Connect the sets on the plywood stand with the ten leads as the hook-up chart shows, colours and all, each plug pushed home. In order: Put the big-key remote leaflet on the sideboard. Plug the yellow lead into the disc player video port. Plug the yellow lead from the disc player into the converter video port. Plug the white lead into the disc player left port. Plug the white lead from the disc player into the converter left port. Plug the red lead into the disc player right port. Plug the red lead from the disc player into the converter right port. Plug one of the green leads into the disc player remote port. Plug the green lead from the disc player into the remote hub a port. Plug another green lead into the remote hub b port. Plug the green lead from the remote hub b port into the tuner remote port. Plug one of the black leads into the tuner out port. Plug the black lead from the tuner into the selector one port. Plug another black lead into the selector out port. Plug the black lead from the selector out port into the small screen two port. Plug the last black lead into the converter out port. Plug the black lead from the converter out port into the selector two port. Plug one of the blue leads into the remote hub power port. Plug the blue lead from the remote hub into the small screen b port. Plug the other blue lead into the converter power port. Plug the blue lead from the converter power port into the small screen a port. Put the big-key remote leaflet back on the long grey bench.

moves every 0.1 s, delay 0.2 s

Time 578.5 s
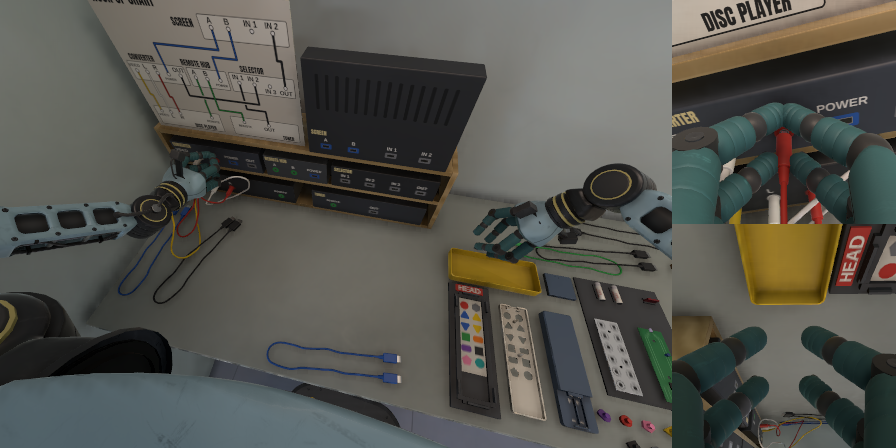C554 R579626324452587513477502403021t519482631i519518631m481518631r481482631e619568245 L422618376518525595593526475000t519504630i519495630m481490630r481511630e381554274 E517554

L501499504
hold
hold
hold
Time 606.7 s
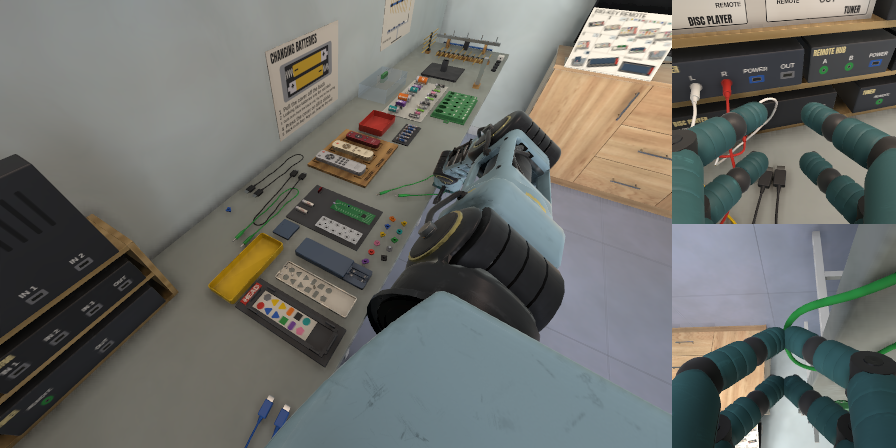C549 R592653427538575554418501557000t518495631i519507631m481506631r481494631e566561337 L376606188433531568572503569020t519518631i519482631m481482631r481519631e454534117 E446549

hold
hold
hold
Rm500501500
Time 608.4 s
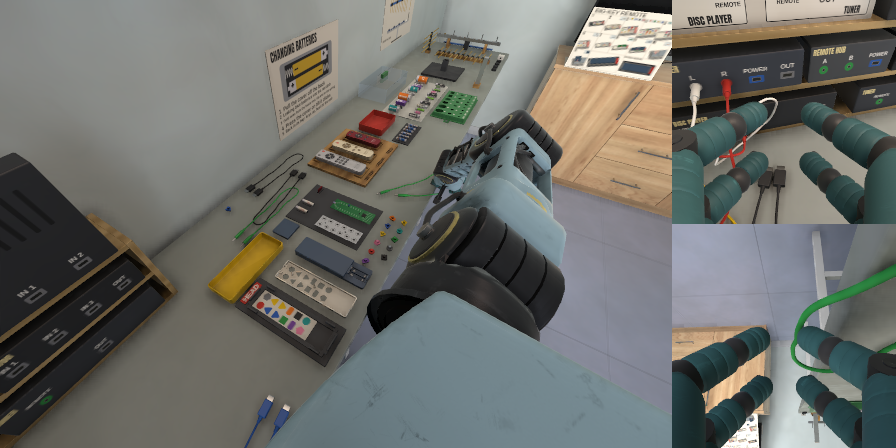C549 R592652427538575554418501557016t518484631i519516631m481516631r481484631e566560337 L376605188433531568572503569020t519518631i519482631m481482631r481519631e454533117 E446549

R501500499
Re512510490
Re514512488
Re515516486
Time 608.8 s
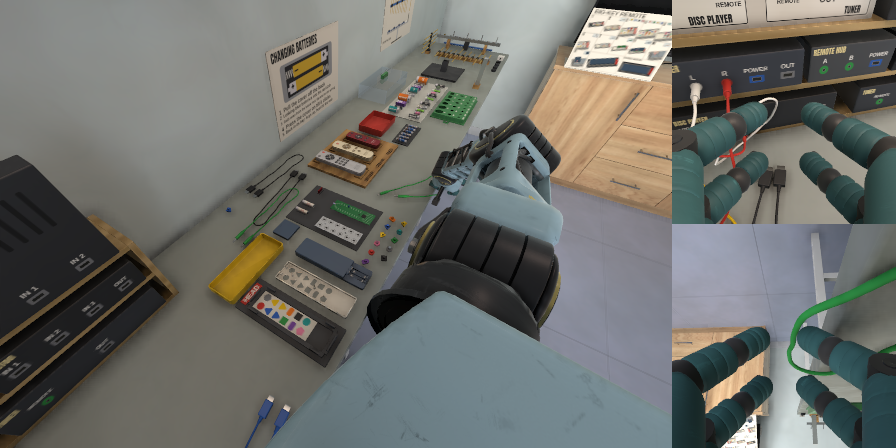C549 R592654427538575554417502556016t518484631i519516631m481516631r481484631e568563336 L376606188433531568572503570020t519518631i519482631m481482631r481519631e454534117 E446549

Re515520483
Re513526481
Re510530480
R501498500e506533480
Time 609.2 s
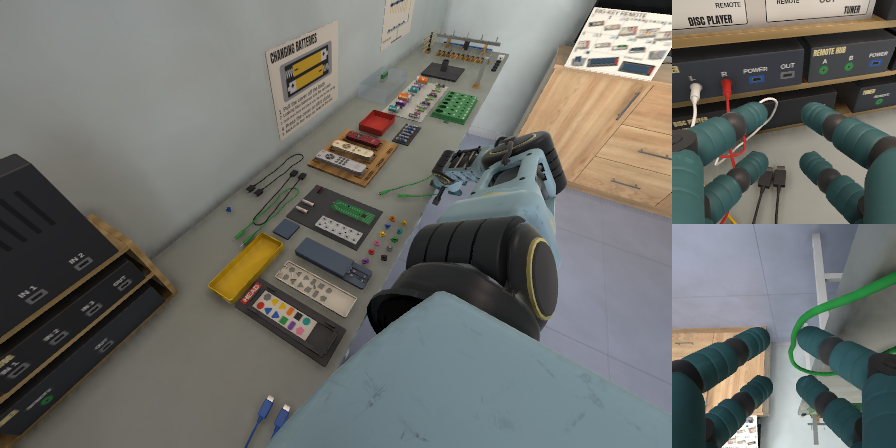C549 R592653427538576553417502556016t518484631i519516631m481516631r481484631e571566333 L376606188433531568572503569020t519518631i519482631m481482631r481519631e454533117 E446549

R501499499502500501500e503530483
R501500499503500502500e503521487
R501501499504500505500
R501501499505500508500
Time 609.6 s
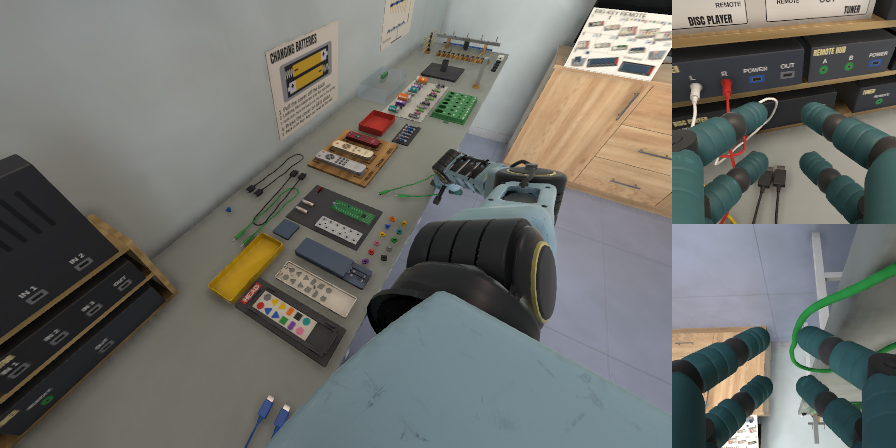C549 R592653427538575554418501557016t518484631i519516631m481516631r481484631e574576327 L376606188433531568572503569020t519518631i519482631m481482631r481519631e454534117 E446549

R502502499507500510500
R502502499507500511500
R503504498508500511500
R502505498508500512500
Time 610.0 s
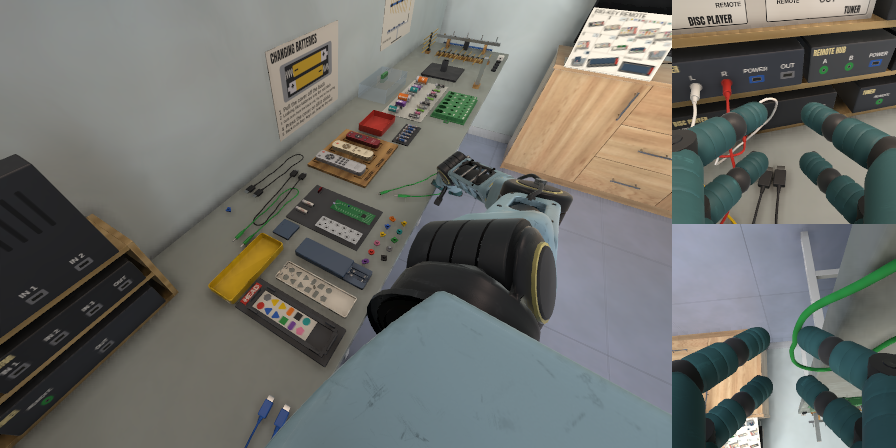C549 R593653427532575557418492556016t518484631i519516631m481516631r481484631e575579323 L376606188433531568572503569020t519518631i519482631m481482631r481519631e454534117 E446549

R502507498507500511500
R502507498506500510500
R502508498505500509500
R502507498505500508500
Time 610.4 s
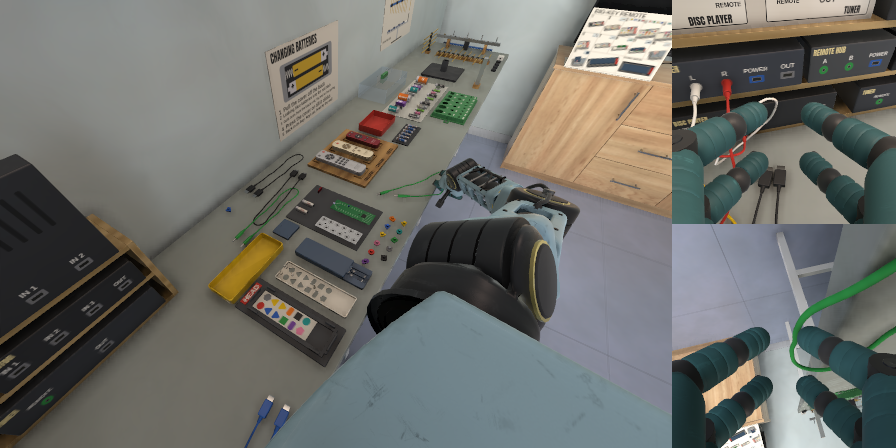C549 R593654427523574563420477555016t518484631i519516631m481516631r481484631e577581320 L376606188433531568572503569020t519518631i519482631m481482631r481519631e454534117 E446549

R502506499504500507500
R501504499503500506500
R501502499
hold
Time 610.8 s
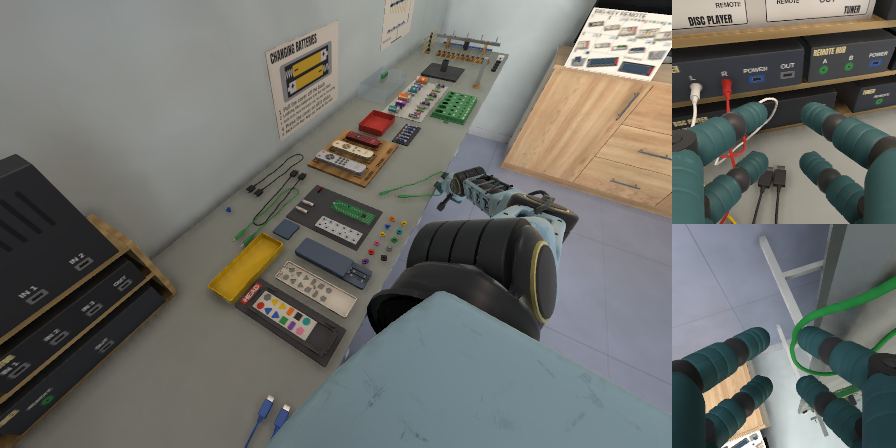C549 R593657427515572567423466554016t518484631i519516631m481516631r481484631e577584319 L376606188433531568572503569020t519518631i519482631m481482631r481519631e454534117 E446549

hold
hold
hold
hold
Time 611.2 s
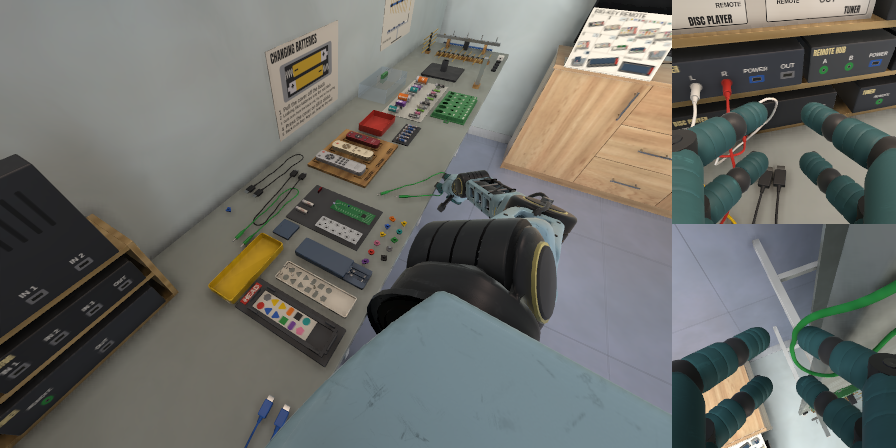C549 R594657426513572568424464553016t518484631i519516631m481516631r481484631e577584319 L376606188433531568572503569020t519518631i519482631m481482631r481519631e454534117 E446549

R500500500502500501500
R499500501503500503500
R498500501504499506500
R498500502505499508500
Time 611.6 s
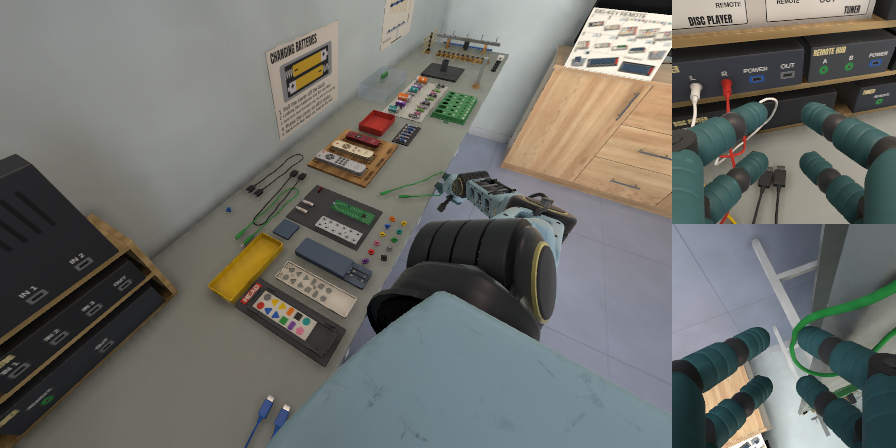C549 R594657427513572569424463553016t518484631i519516631m481516631r481484631e577584319 L376606188433531568572503569020t519518631i519482631m481482631r481519631e454534117 E446549

R499501501506499509500
R500502500507500510500
R500502500507500510500
R501503499507500510500
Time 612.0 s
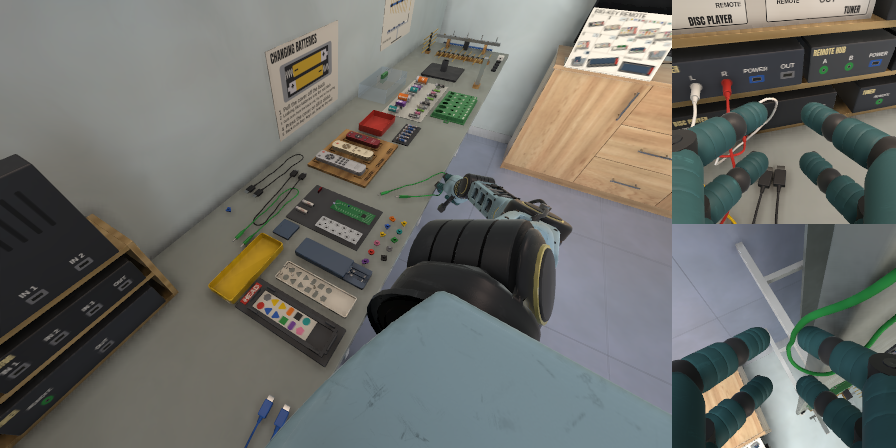C549 R593657427506569572427454550016t518484631i519516631m481516631r481484631e576586318 L376606188433531568572503569020t519518631i519482631m481482631r481519631e454534117 E446549

R500503499507500510500
R500503499507500510500
R500504499507500510500
R499505499507500509500
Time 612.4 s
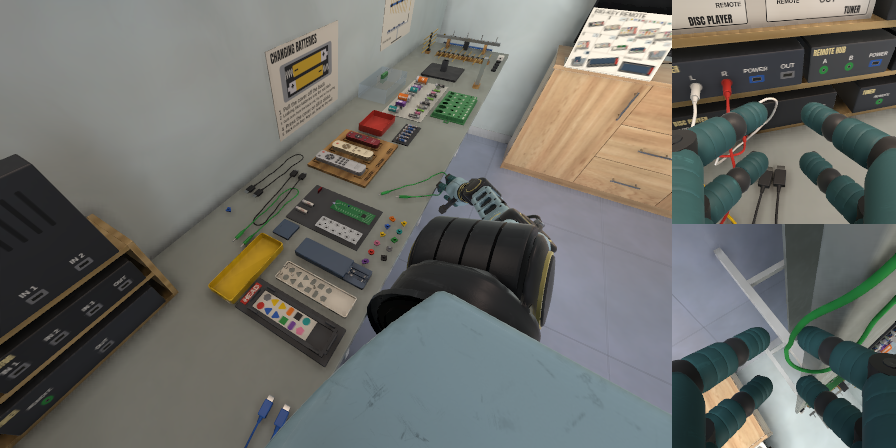C549 R593658427499564577433442546016t518484631i519516631m481516631r481484631e572591317 L376606188433531568572503569020t519518631i519482631m481482631r481519631e454534117 E446549

R499505499506500508500
R498504500505500506500
hold
hold
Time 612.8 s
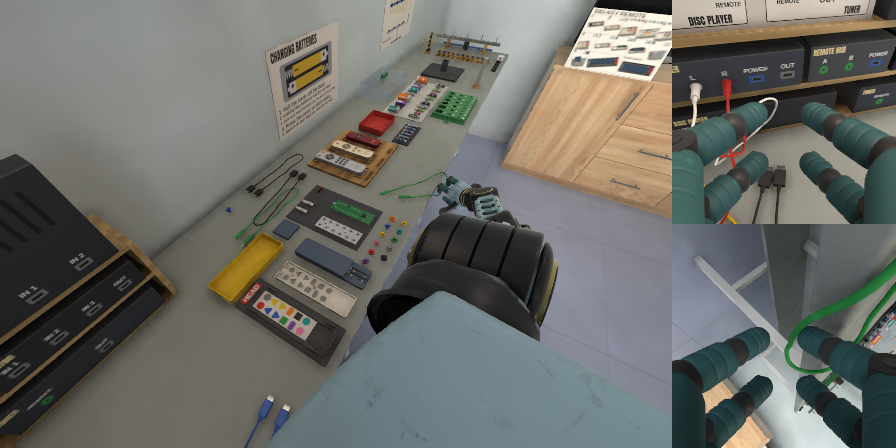C549 R593659427493557581439433542016t518484631i519516631m481516631r481484631e567594320 L376606188433531568572503569020t519518631i519482631m481482631r481519631e454534117 E446549

hold
hold
hold
hold
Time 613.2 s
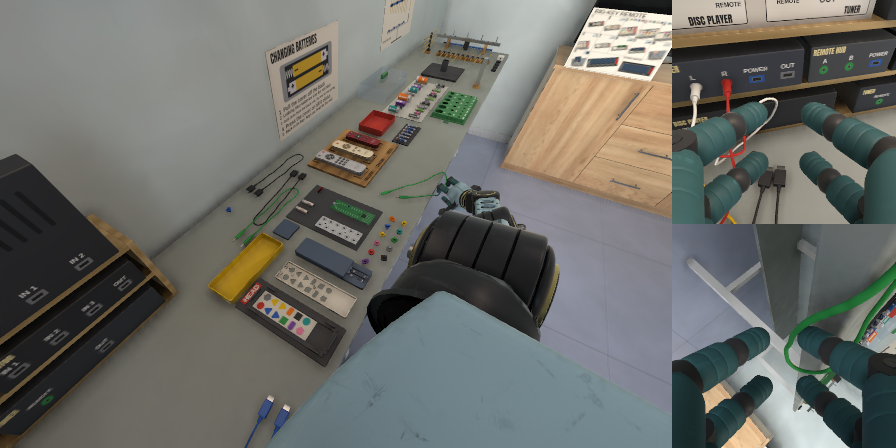C549 R593659427491556583441430541016t518484631i519516631m481516631r481484631e565593322 L376606188433531568572503569020t519518631i519482631m481482631r481519631e454534117 E446549

hold
hold
hold
hold
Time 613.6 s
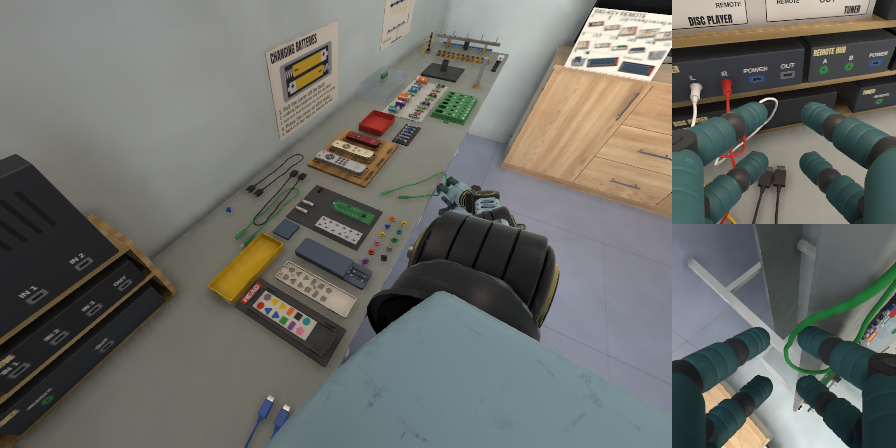C549 R593659427491556583441430541016t518484631i519516631m481516631r481484631e565593322 L376606188433531568572503569020t519518631i519482631m481482631r481519631e454534117 E446549

hold
hold
hold
hold
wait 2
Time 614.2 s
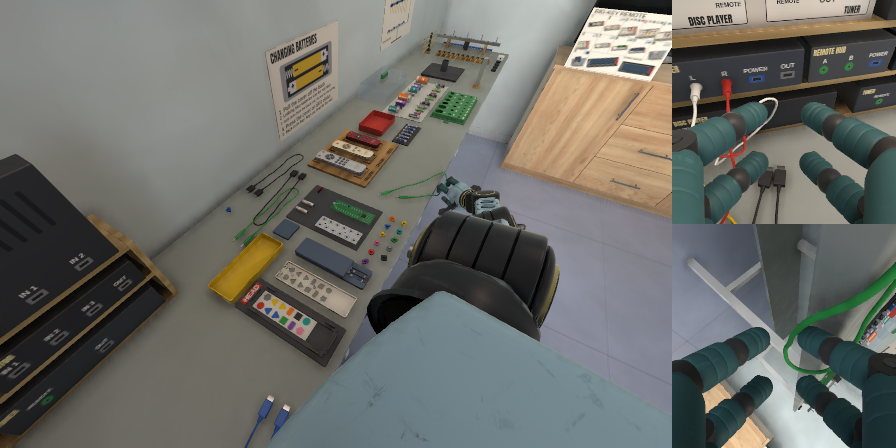C549 R593659427491556583441430541016t518484631i519516631m481516631r481484631e565593322 L376606188433531568572503569020t519518631i519482631m481482631r481519631e454534117 E446549

hold
R500500499501500501500
R499499498502501502500
R498499498504502503500t500501500i500499500
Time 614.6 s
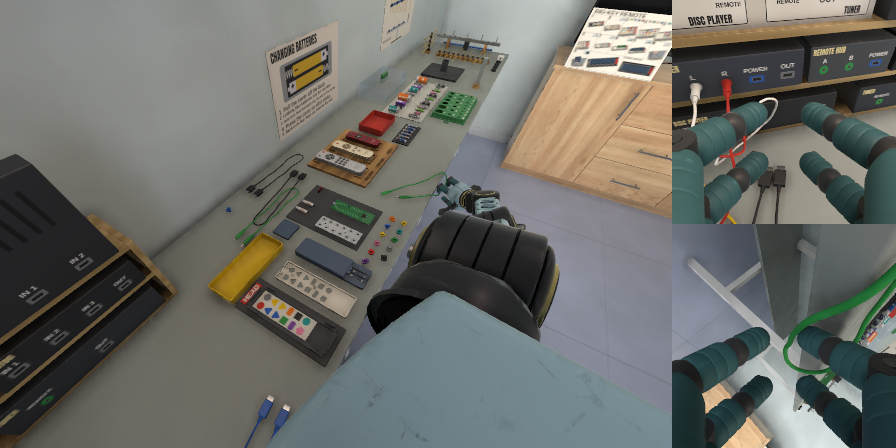C549 R593659427491556583441430541016t518484631i519516631m481516631r481484631e565593322 L376606188433531568572503569020t519518631i519482631m481482631r481519631e454534117 E446549

R497499496506503505500
R497499495507503507500m500498500r500502500
R496500493508504508500m500499500r500501500
R495500494509504508500
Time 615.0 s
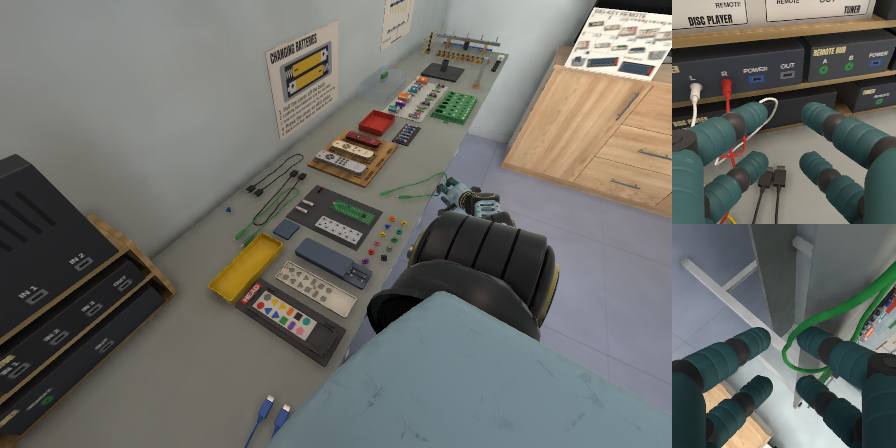C549 R592659427491553585444427539015t518485631i519516631m481516631r481484631e565595320 L376606188433531568572503569020t519518631i519482631m481482631r481519631e454534117 E446549

R495500494510504508500
R494500495510504508500
R494501495509504508500
R494501496508504508500
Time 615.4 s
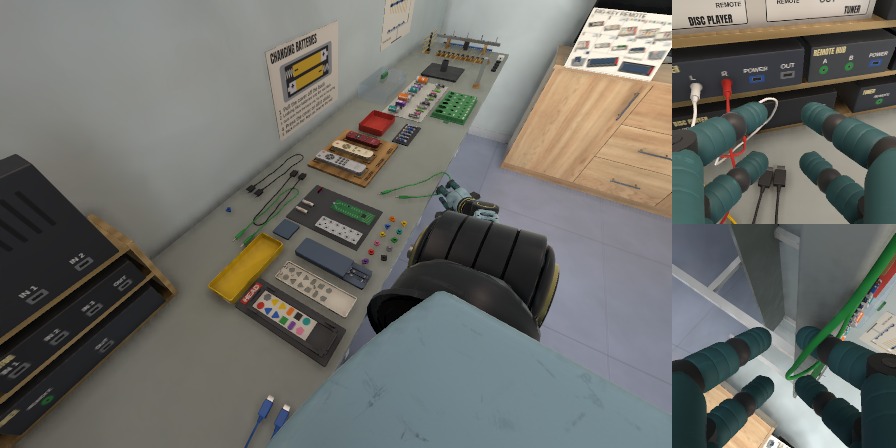C549 R591659425490544589452419535014t518485631i519515631m481515631r481485631e564599317 L376606188433531568572503570020t519518631i519482631m481482631r481519631e454534117 E446549

R494501496507504507500
R495501497506503506500
hold
R497500499
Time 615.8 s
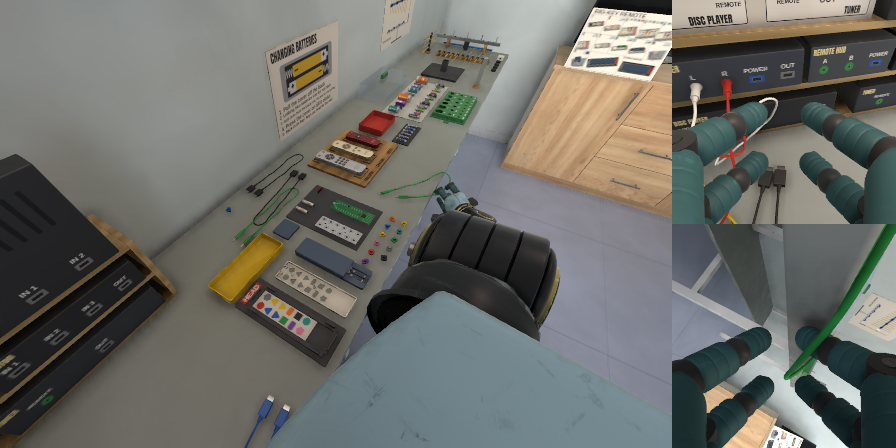C549 R589659424491534594462412528013t518485631i519514631m481515631r481485631e561602315 L376606188433531568572503570020t519518631i519482631m481482631r481519631e454534117 E446549

Ri500501501
Ri500502501
hold
hold
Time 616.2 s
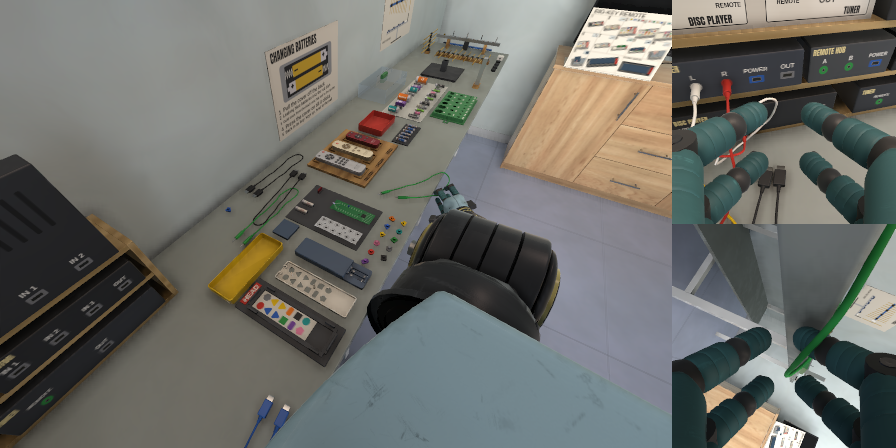C549 R589659424491531595464410526012t518485631i519513630m481515631r481485631e560603315 L376606188433531568572503570020t519518631i519482631m481482631r481519631e454534117 E446549

Ri500503502
hold
Ri500504502
hold
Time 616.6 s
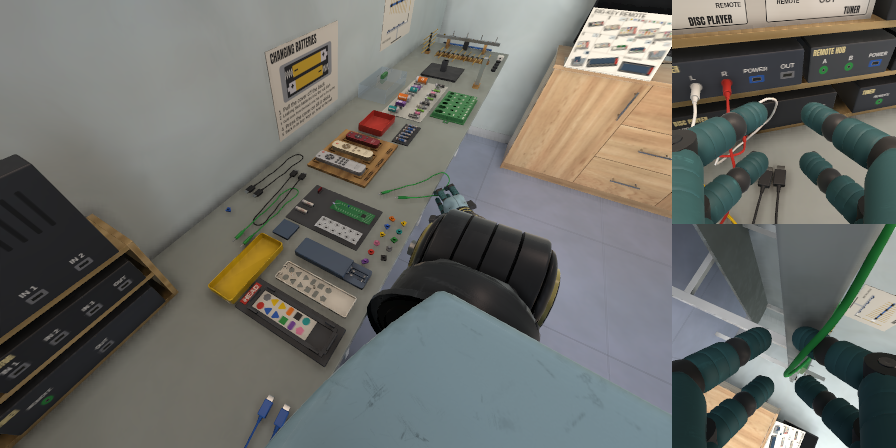C549 R589659424491531595465410526012t518485631i519513631m481515631r481485631e560603315 L376606188433531568572503569020t519518631i519482631m481482631r481519631e454534117 E446549

Ri500505501
R500500501499500499500
R501499500i500506501
R501499500t500504500i500497501m500495500r500505500
R501499500i500496500
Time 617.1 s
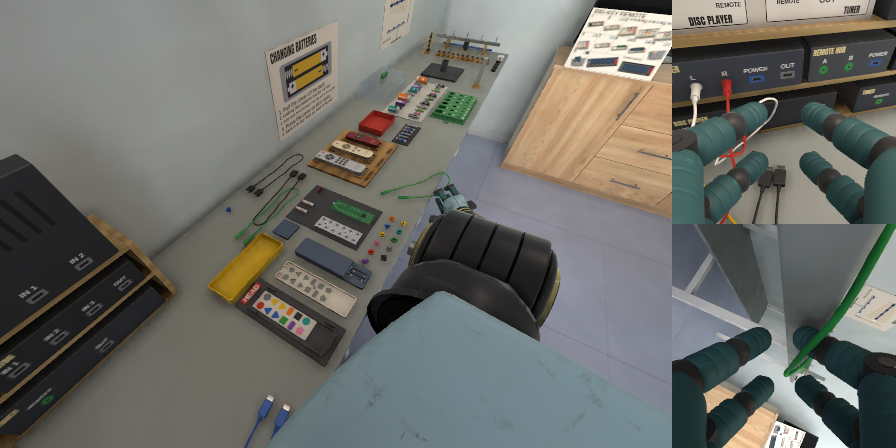C549 R589659424491532594464410527013t518485631i519513631m481515631r481485631e560603315 L376606188433531568572503569020t519518631i519482631m481482631r481519631e454534117 E446549

Rt500505500i500495500m500495500r500505500
Rt500505500i500494500m500495500r500505500
Rt500505500i500495500m500495500r500505500
Rt500505500i500495500m500495500r500505500
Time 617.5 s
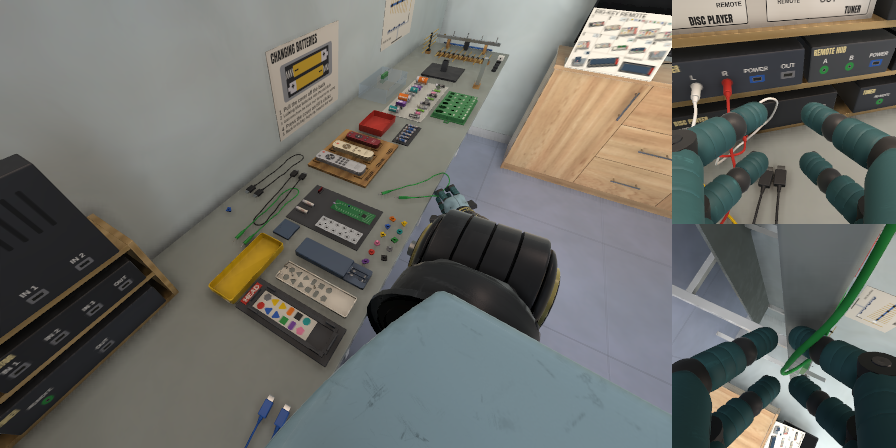C549 R589659423491532594464411527005t518489631i519510631m481510631r481490631e561603315 L376606188433531568572503569020t519518631i519482631m481482631r481519631e454534117 E446549

Rt500505500i500494500m500495500r500505500
Rt500505500i500494500m500494500r500506500
Rt500506499i500493499m500493499r500507499
Rt500505498i500493497m500494497r500506497
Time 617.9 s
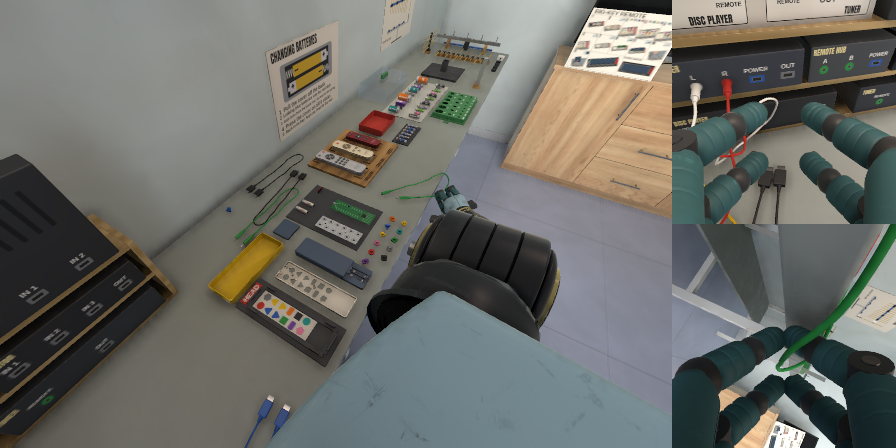C549 R589659423491532594464411527000t518494632i519507633m481507632r481494632e561603315 L376606188433531568572503569020t519518631i519482631m481482631r481519631e454534117 E446549

Rt501509496i500486493m500487494r500513494
Rt501512494i500480490m500482491r500518491
Rt500514493i500478488m500480489r500520489
hold
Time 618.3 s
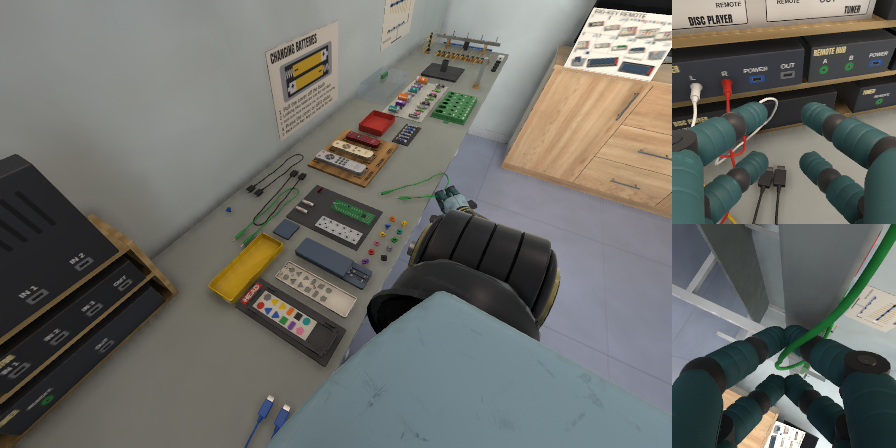C549 R589659423491532594464411527000t519495632i519506633m481506632r481495632e561603315 L376606188433531568572503569020t519518631i519482631m481482631r481519631e454534117 E446549

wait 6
R501497499499499497500
R502495498497499495500
R502491498494498492500
R502488497492498489500
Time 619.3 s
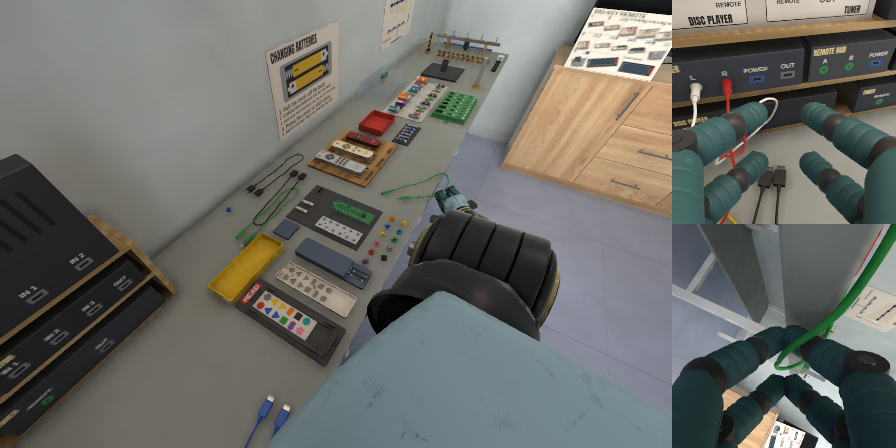C549 R590658423492533594463411528000t518495632i519506633m481505632r481495632e561603313 L376606188433531568572503569020t519518631i519482631m481482631r481519631e454534117 E446549

R501486498491498487500
R500486498490498486500
R498485499490498486500
R497485499490499487500
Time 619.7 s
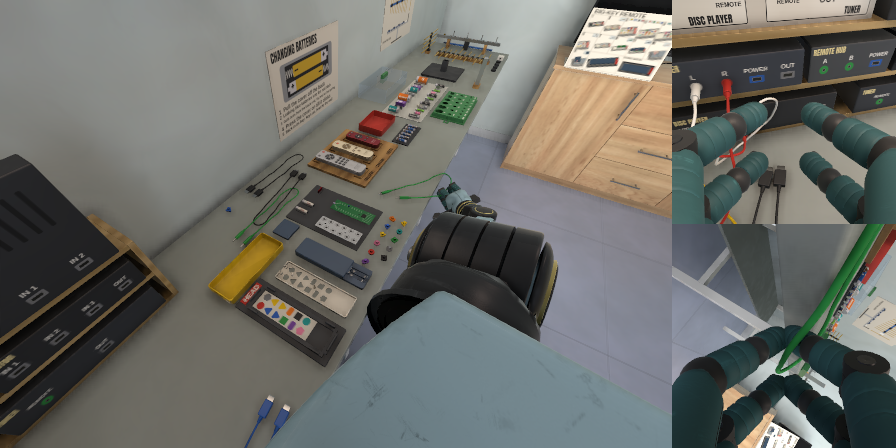C549 R590656423494541591453418533000t518495632i519506633m481505632r481495632e566604308 L376606188433531568572503570020t519518631i519482631m481482631r481519631e454534117 E446549

R495487498490499489500e543448505
R491490498491498491500e529460506
R490491498492498492500e511486500
R491489500492498491500e500504495
